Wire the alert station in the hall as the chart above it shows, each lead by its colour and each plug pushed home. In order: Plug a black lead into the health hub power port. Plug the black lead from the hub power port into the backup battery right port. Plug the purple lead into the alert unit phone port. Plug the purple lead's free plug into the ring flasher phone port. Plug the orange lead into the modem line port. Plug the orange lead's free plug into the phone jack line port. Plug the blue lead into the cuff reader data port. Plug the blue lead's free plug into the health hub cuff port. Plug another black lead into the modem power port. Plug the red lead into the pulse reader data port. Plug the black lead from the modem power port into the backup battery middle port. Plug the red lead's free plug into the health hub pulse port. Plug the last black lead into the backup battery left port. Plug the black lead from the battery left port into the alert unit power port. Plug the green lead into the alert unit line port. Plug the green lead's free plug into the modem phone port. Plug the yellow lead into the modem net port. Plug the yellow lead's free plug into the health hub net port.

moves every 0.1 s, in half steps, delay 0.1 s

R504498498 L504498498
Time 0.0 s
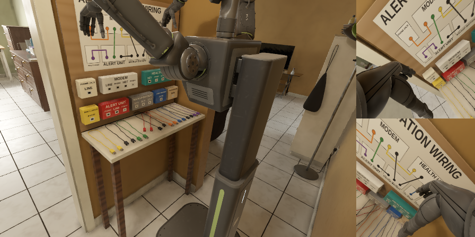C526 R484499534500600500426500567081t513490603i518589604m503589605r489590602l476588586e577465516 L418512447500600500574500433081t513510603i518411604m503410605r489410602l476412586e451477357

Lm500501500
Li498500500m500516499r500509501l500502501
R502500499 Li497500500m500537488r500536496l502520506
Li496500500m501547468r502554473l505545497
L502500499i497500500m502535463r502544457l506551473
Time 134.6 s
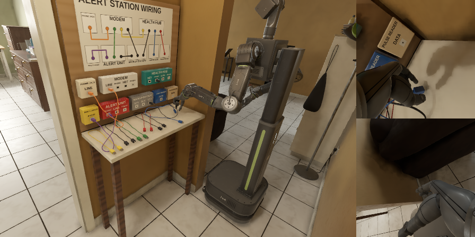C526 R644643623439533428462568563081t513490603i518589604m503589605r489590602l476588586e731567610 L505632555481598490554502416017t513481605i513440606m505463562r492466555l482467550e579593488

L479516497
L485514492
L489510492t500495500i500504500
Lt500493500i500506500
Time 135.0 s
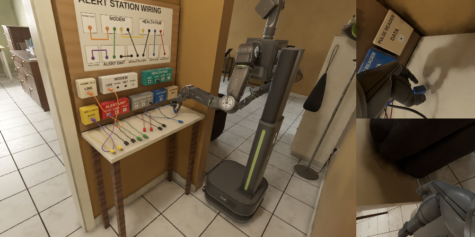C526 R644643623439533428462568563081t513490603i518589604m503589605r489590602l476588586e731567610 L501635555480598489553501415017t513481605i513441606m505463562r492466555l482467550e576593490

L496504497t500493500i500506500
Lt500494500i500506500
L500502500t500495500i501506500
L502502499i501506500
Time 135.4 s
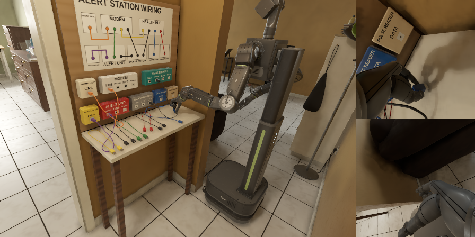C526 R644643623439533428462568563081t513490603i518589604m503589605r489590602l476588586e731567610 L501635554480598490553502415006t513474605i513447606m505463562r492466555l482467550e576593489

Lt500493497i501508497
L502500499t501486495i502514494m500500498r500500498l500500498
L503496501t502480492i503519491m500500497
L504486503r500500497l501500498
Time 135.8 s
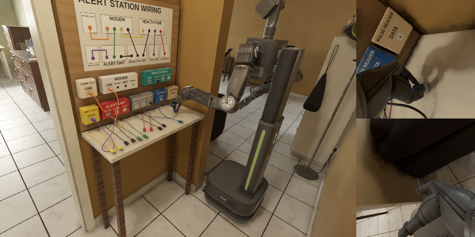C526 R644643623439533428462568563081t513490603i518589604m503589605r489590602l476588586e731567610 L501636554480598490553502415004t512473605i513450605m505463561r492466554l482467549e576593489

L504476505t502480492i503518493m500500497l501500498
L505466506r500500498
L508464507m500500497r500500498l500500498
L504474505
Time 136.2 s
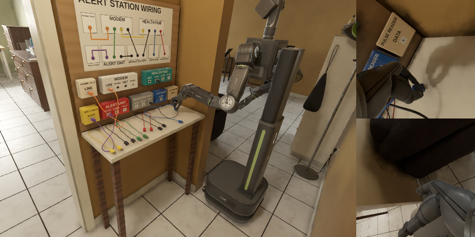C526 R644643623439533428462568563081t513490603i518589604m503589605r489590602l476588586e731567610 L502631555480597490553502415003t512472604i513449605m505463558r492466552l483467547e576593489

L503488501t503481493i504519492m500500497r500500498l500500498
hold
Lm500500498r500500498l500499498
hold
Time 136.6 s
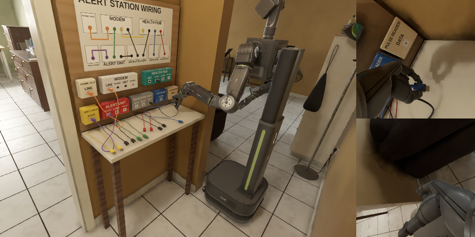C526 R644643623439533428462568563081t513490603i518589604m503589605r489590602l476588586e731567610 L502629556480597490553502415000t510470604i524451605m505463555r492467550l482467545e575592489

Li492515493m500499498r499499498
hold
L500494500t507487495i494514494l500499499
L501488502t507487496i500516494r500499499
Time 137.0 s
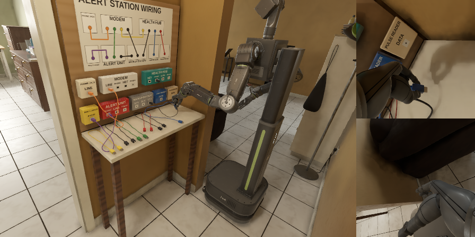C526 R644643623439533428462568563081t513490603i518589604m503589605r489590602l476588586e731567610 L502629556480598490553502415002t507470603i514449605m505462553r491466548l482466543e575592489

L504482503t506487496i502514495
L504480503t505487496r500499500l500499500
L503484501t504488497i501513496r500499500
Li501512496
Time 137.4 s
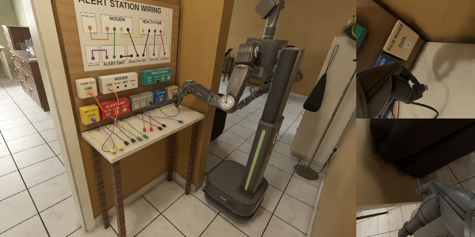C526 R644643623439533428462568563081t513490603i518589604m503589605r489590602l476588586e731567610 L503626556480597490553502415004t510472604i514449605m505462553r492465547l482465543e575592489

hold
Lt503488496
hold
Lt502489496i501511496
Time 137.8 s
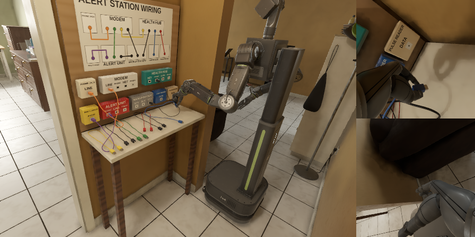C526 R644643623439533428462568563081t513490603i518589604m503589605r489590602l476588586e731567610 L503625556480598490553502415004t511472605i513449606m505462553r492464547l482465543e575592489

hold
hold
Lt501489497
hold
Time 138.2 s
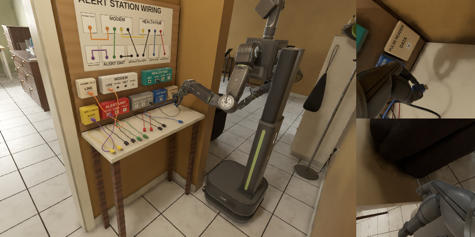C526 R644643623439533428462568563081t513490603i518589604m503589605r489590602l476588586e731567610 L503625556480598490553502415005t511473604i513449605m505462553r492464547l482465543e575592489

hold
hold
L508494512513492490500t502486496i502512496e511510515
L516488524528484480500t502484495i502515495
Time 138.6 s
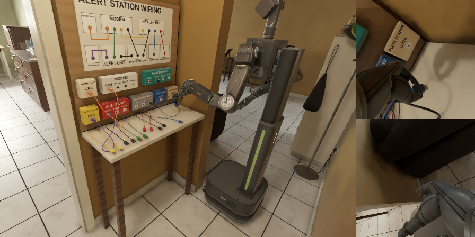C526 R644643623439533428462568563081t513490603i518589604m503589605r489590602l476588586e731567610 L503625556481598490553502415005t510473604i513449605m505462553r492464547l482465543e575592489

L523478535543476469500t502483495i503515495
L526468541552470460500i503516494
L525454544557464456500
L521444541557460451500
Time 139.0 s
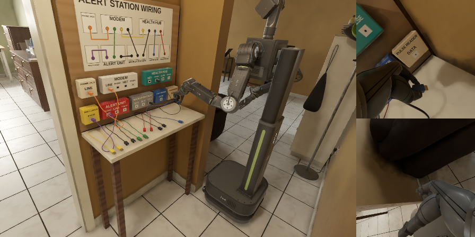C526 R644643623439533428462568563081t513490603i518589604m503589605r489590602l476588586e731567610 L507621564501599516567511427004t509472604i514449606m505462553r492464547l482465543e578595494

L516442534551456449500e522516538
L512448525543450451500e518512529
L509466514532442454500e523510520
L506486504521432459500e528506507
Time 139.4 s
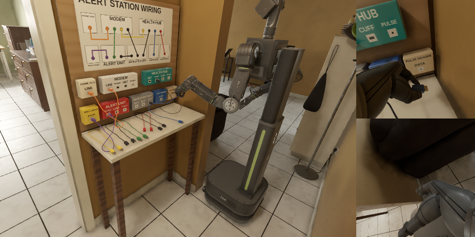C526 R644643623439533428462568563081t513490603i518589604m503589605r489590602l476588586e731567610 L511611571519585549588507454004t508472604i514449606m505462553r492464547l482465543e583598501

L505498487510424473500t505484495e538504491
L505500469503420488500e550502483
L509500443499418498500e564500477
L506500422498416505500e567494473
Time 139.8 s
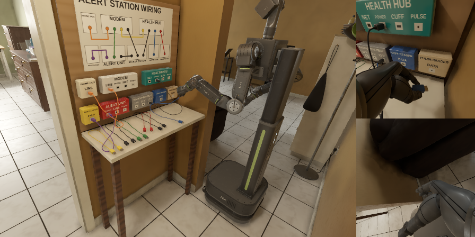C526 R644643623439533428462568563081t513490603i518589604m503589605r489590602l476588586e731567610 L511610568505579561600494499004t508472604i514449606m505462553r492464547l482465543e589599501

L485500403498414510500e546490465
L457502399499416512500e512492474
L425510443506422508500e467504515
L404520498511432504500e438516566
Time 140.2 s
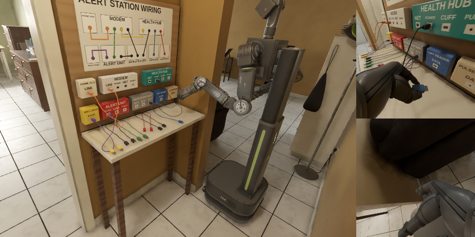C526 R644643623439532428462568563081t513490603i518589604m503589605r489590602l476588586e731567610 L507610552470579554587498550004t509472604i514449606m505462553r492464547l482465543e598598495

L401534540512450501500e430518595
L412544552505466497500e437512596
L430542548501480497500t506484494e445504576
L447534538498488501500e451496547
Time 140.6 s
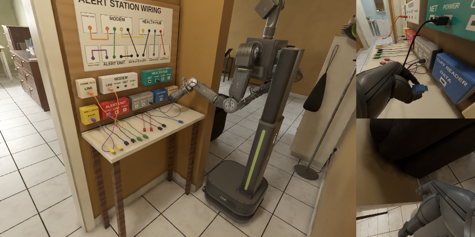C526 R644643623439533428462568563081t513490603i518589604m503589605r489590602l476588586e731567610 L489616557455575548568494573004t509472604i514449606m505462553r492464547l482465543e586601508

L470520521e467494520
L486510509
hold
hold
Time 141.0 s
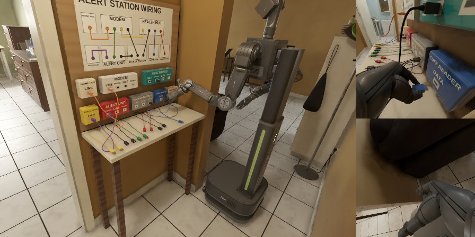C526 R644643623439533428462568563081t513490603i518589604m503589605r489590602l476588586e731567610 L483620561453575545565495576004t510472604i514449606m505462553r492464547l482465543e580600514

hold
L495500503503492501500
L490500507506484504500
L487498510510480507500
L488498512510480507500
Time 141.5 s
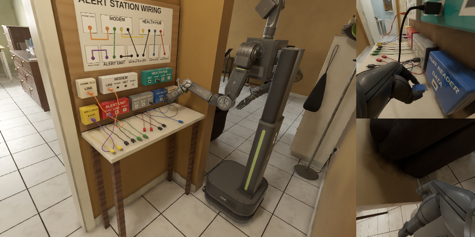C526 R644643623439533428462568563081t513490603i518589604m503589605r489590602l476588586e731567610 L482620562449574544561494579004t510472604i514449606m505462553r492464547l482465543e580600517

L488498512506486504500
L489500510
hold
hold
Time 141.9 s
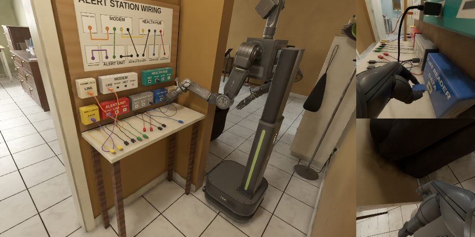C526 R644643623439533428462568563081t513490603i518589604m503589605r489590602l476588586e731567610 L480620564444571543554493584004t510472604i514449606m505462553r492464547l482465543e579600522

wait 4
L501498497
hold
hold
hold
L497500499
L496500500
L495500503
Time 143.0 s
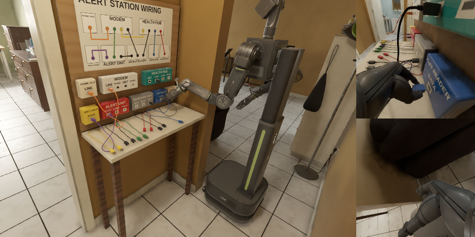C526 R644643623439533428462568563081t513490603i518589604m503590605r489590602l476588586e731567610 L479619564444571543554493584004t510472604i514449606m505462553r492464547l482465543e579600523

L495500504
L496500506500496500500
L494498507500492500500
hold
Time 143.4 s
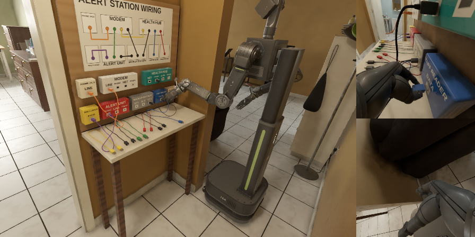C526 R644643623439533428462568563081t513490603i518589604m503589605r489590602l476588586e731567610 L479620565444571542554493584004t510472604i514449606m505462553r492464547l482465543e578600524

hold
hold
L497502504501498502500t505483494i502517493
L495502504t505482494i502518493
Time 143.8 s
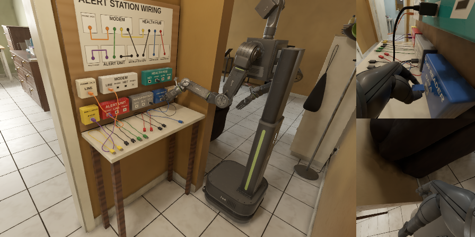C526 R644643623439533428462568563081t513490603i518589604m503589605r489590602l476588586e731567610 L478619565442571540551493585004t509472604i514449606m505462553r492464547l482465543e577599526

L494502507503496501500
L494502507503498501500
hold
L495502504501500502500
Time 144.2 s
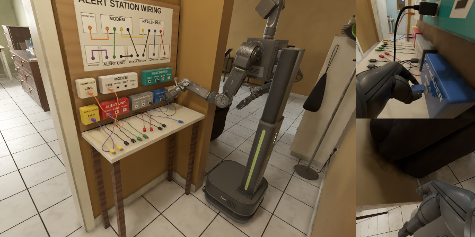C526 R644643623439533428462568563081t513490603i518589604m503589605r489590602l476588586e731567610 L478619566441570540550493586003t508471604i513449606m505462553r492464547l482465543e577599527

hold
hold
hold
L494500505497500499500t506482494i503519493
L492498506496498495500
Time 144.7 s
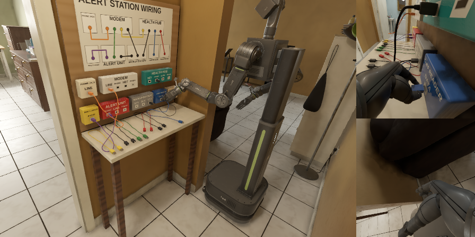C526 R644643623439533428462568563081t513490603i518589604m503589605r489590602l476588586e731567610 L478620566441570540550493586003t508471604i513449606m505462553r492464547l482465543e577599527

L493498508495498494500
L493500508496498495500i504520492
L493500508496500497500
hold
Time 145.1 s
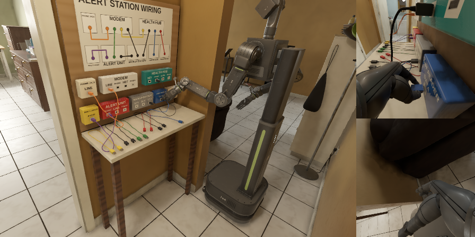C526 R644643623439533428462568563081t513490603i518589604m503589605r489590602l476588586e731567610 L478619566442573537548494587002t507470603i513448606m505462553r492464547l482465543e576599529

hold
hold
L494502507501496502500
L493502510504492503500t509484494i498521491
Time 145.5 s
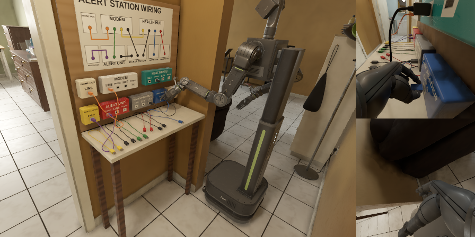C526 R644643623439533428462568563081t513490603i518589604m503589605r489590602l476588586e731567610 L477619566443573536548494587001t507469603i519449606m505462553r492464547l482465543e575598529

L492502511504490503500
L492502511504490503500
Lt512483494i503519492
hold
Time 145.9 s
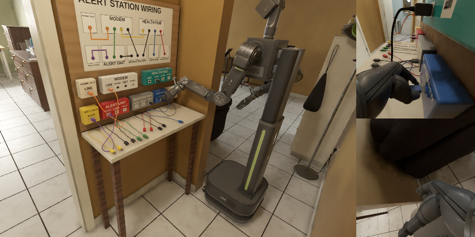C526 R644643623439533428462568563081t513490603i518589604m503589605r489590602l476588586e731567610 L477619567439572534543494590002t505470603i513448606m505462553r492464547l482465543e575598532

hold
hold
L492502506499504498500
L490502507498506496500
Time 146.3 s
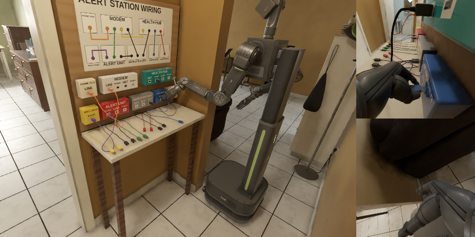C526 R644643623439533428462568563081t513490603i518589604m503589605r489590602l476588586e731567610 L477619567439572534542494590002t506470603i513448606m505462553r492464547l482465543e575598532

L490502507498508496500
L490502507
L492502506499504498500
L494502505
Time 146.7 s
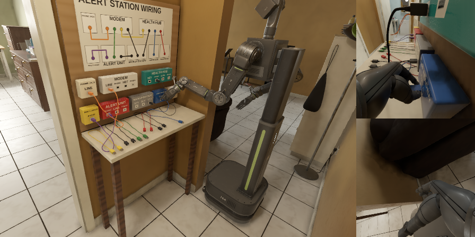C526 R644643623439533428462568563081t513490603i518589604m503589605r489590602l476588586e731567610 L476619568442573535545494589002t507470603i513448606m505462553r492464547l482465543e574598532

hold
hold
L498502501t505491498i502510497
L502502499t501500500i500501500
Lt500501500i500499500
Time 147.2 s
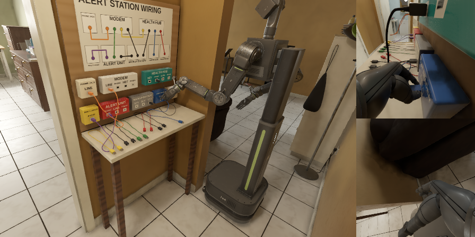C526 R644643623439533428462568563081t513490603i518589604m503589605r489590602l476588586e731567610 L476619568442574535546494589003t507470604i513448606m505462553r492464547l482465543e574598532

L502502499t500502500i499499500
L503500496t500502500i500499500
L506496495t500503500i500498500
L510490493t502508500i500493499m500501504r500500502l500502502
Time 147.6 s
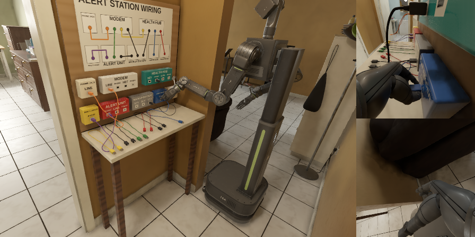C526 R644643623439533428462568563081t513490603i518589604m503589605r489590602l476588586e731567610 L476619568442574535546494589007t507473604i513445606m505462553r492464547l482465543e575598531

L515482489t504508501i500494499m500501503r500501503l500501502e507504486
L519476484t504506501i500497500m500502506r500502504l500502505
L525472482t503503500m500501506r500501505l500500503
L529476477t502501500i500501500m500500505r500500503l500500502
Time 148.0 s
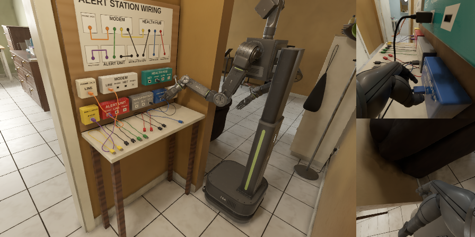C526 R644643623439533428462568563081t513490603i518589604m503589605r489590602l476588586e731567610 L479616566442574535546494589016t511480604i513439606m505464558r492466551l482467546e576599529

L534478473503502501500m500500502r500499503l501500501
L548476466504510503500m500499502r500500502l501501503
L563470470508520507500l500500501
L576468511515540508500l500500501e558510426
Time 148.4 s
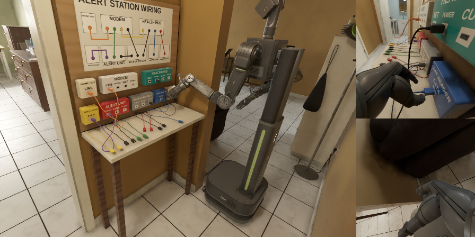C526 R644643623439533428462568563081t513490603i518589604m503589605r489590602l476588586e731567610 L487611561443572538549493587017t512481604i513440605m505464562r492466555l482467549e582600525

L579468560522558510500l500500501e533502414
L576470597527570511500e495490401
L572468606530576512500r500500501e478484406
L558456586531576519500e471478405
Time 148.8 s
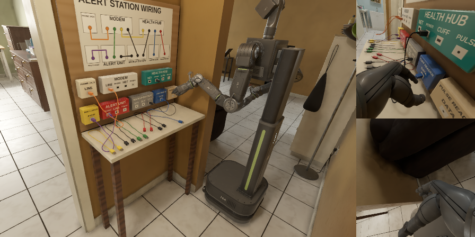C526 R644643623439532428462568563081t513490603i518589604m503589605r489590602l476588586e731567610 L501605573456562565577488563017t512481604i513440605m505463562r492466555l482467550e588601510

L542438556531572529500e464468400
L513412514528564542500
L489394485525556548500
L474388477521548550500
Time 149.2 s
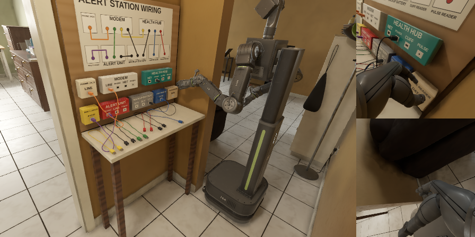C526 R644643623439532428462568563081t513490603i518589604m503589605r489590602l476588586e731567610 L507592583479543588597499524017t512481604i513440605m505463562r492466556l482467550e582596493

L471394485516540548500
L475408494512532541500
L482426500508526532500
L488452499505516520500
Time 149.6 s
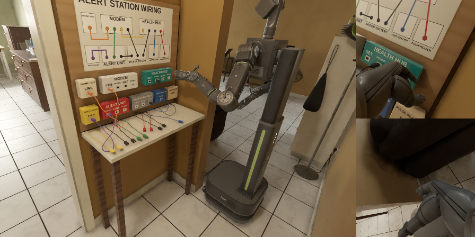C526 R644643623439533428462568563081t513490603i518589604m503589605r489590602l476588586e731567610 L503574581491531595597525501017t512481604i513440605m505463562r492466556l482467550e569584478

hold
hold
hold
hold
hold
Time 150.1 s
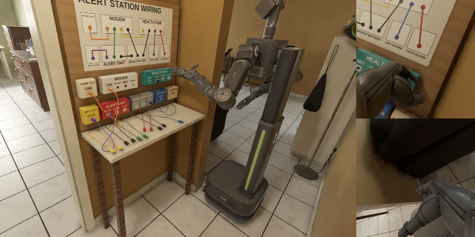C526 R644643623439533428462568563081t513490603i518589604m503589605r489590602l476588586e731567610 L502569581494529596595531497017t512481604i513440605m505463562r492466556l482467550e565579475

L500500500
hold
L500500500
L500500500
hold
L500500500
hold
B500501500
B500507500
B500518500
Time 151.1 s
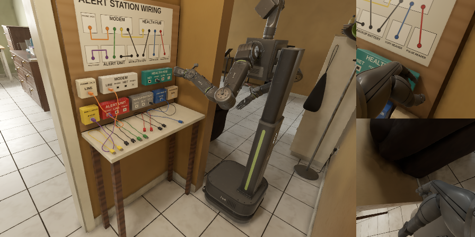C526 R644643623439533428462568563081t513490603i518589604m503589605r489590602l476588586e730567610 L502570581494529596595531497017t512481604i513440605m505463562r492466556l482467550e564579475

B500531500
B500542500
B499551500
B499557501
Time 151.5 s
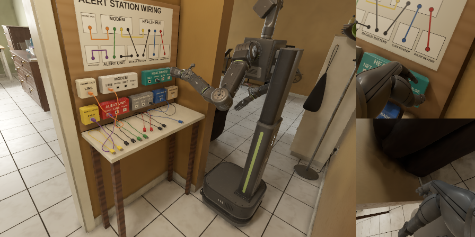C526 R636643614439532428462568563081t513490603i518589604m503589605r489590602l476588586e722567601 L494569572494529595595531497017t512481604i513440605m505463562r492466556l482467550e556579466

B499560501
B500559500
B500555500
B500549500
